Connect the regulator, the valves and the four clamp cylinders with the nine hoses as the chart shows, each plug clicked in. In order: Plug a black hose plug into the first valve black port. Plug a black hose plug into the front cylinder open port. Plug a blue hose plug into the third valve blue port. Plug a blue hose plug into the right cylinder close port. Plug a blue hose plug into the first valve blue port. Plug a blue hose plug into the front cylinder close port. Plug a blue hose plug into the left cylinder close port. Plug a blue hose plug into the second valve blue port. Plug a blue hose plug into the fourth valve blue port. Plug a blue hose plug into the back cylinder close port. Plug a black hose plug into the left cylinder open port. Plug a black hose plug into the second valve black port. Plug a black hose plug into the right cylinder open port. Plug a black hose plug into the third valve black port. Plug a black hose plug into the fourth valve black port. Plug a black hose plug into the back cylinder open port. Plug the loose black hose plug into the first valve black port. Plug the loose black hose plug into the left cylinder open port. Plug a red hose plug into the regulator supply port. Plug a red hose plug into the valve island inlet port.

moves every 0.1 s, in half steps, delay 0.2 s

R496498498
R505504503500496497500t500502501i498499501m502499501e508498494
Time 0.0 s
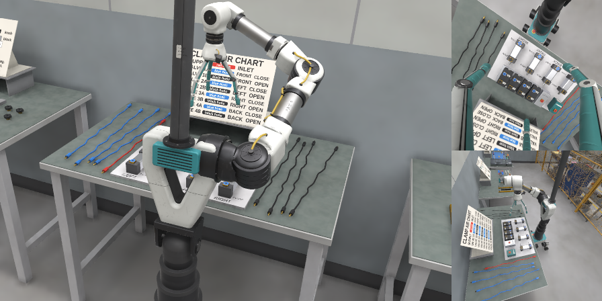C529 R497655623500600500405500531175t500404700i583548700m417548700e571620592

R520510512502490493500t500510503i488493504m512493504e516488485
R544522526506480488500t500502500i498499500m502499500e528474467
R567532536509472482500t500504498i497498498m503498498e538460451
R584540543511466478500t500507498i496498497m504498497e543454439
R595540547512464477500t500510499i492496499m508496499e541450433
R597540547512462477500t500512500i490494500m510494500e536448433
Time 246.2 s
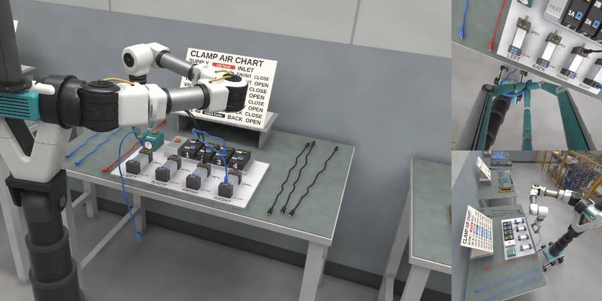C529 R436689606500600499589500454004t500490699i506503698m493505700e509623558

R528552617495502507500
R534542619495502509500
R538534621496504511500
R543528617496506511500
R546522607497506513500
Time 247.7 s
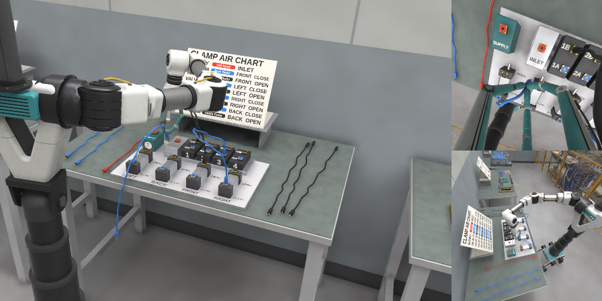C529 R453704650487599490586506450004t500490699i506503698m493505700e494631574

R517500505
R540502511498502504500
R559504516497502505500
R568504517498502507500
R567504516499502506500
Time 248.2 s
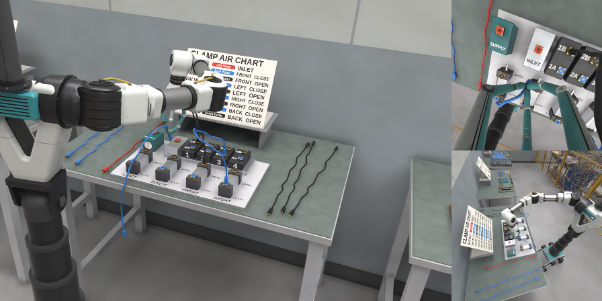C529 R457705651486598490586507449004t500490699i506503698m493505700e495631574

R563504514498502504500
R558506512
R553506511
R548506508
R542506504
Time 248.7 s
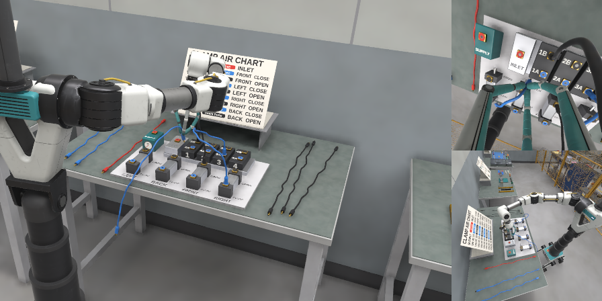C529 R469706655482598488585510448004t500490699i506503698m493505700e494631574

R535504502
R527502501
R516500500
hold
hold
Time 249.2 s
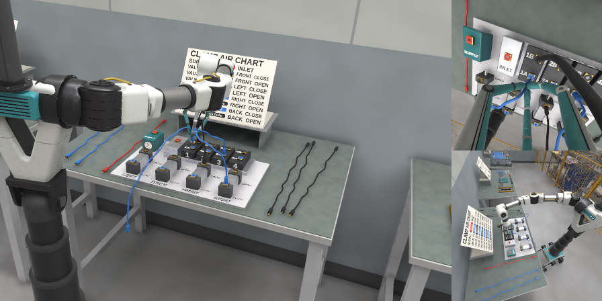C529 R478708656482598488585510448004t500490699i506503698m493505700e493631575

hold
hold
hold
hold
R496494498
